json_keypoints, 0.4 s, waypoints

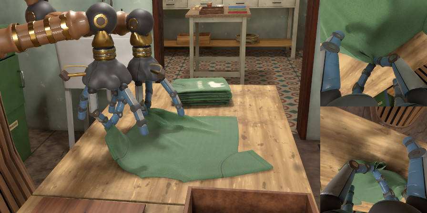R 422 -176 87, 1 0 -100, 56 83 0, 0, tips 0 -12 174, 116 0 177, 0 7 172, -116 0 177. L 503 12 51, 1 0 -100, -19 -98 0, 1, tips 0 12 174, 115 0 177, 0 -8 173, -116 0 177. Camera 611 -1205 500, -5 94 -34, 100 4 -3
{"right": {"points": [419.9, -175.8, 207.1, 416.0, -184.6, 87.0, 427.2, -168.0, 87.1], "thumb": [0.0, -11.5, 173.8], "index": [115.6, -0.3, 176.7], "middle": [-0.3, 7.3, 171.7], "ring": [-115.7, 0.0, 176.9]}, "left": {"points": [501.2, 12.2, 170.6, 500.7, 1.4, 50.7, 504.7, 21.8, 50.6], "thumb": [0.0, 12.4, 174.3], "index": [115.2, 0.0, 177.2], "middle": [-0.3, -8.0, 172.7], "ring": [-115.5, -0.1, 176.9]}}

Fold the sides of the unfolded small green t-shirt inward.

{"right": {"points": [432.8, -177.2, 220.2, 427.7, -186.3, 100.3, 438.0, -169.1, 100.2], "thumb": [0.0, 3.5, 163.7], "index": [115.2, -0.3, 176.9], "middle": [-0.3, -13.4, 156.6], "ring": [-116.4, 0.0, 176.1]}, "left": {"points": [508.7, 11.9, 177.2, 507.0, 2.3, 57.1, 510.9, 21.9, 57.2], "thumb": [0.0, -3.5, 163.5], "index": [115.3, 0.0, 177.1], "middle": [-0.2, 14.6, 155.9], "ring": [-115.8, -0.2, 177.4]}}
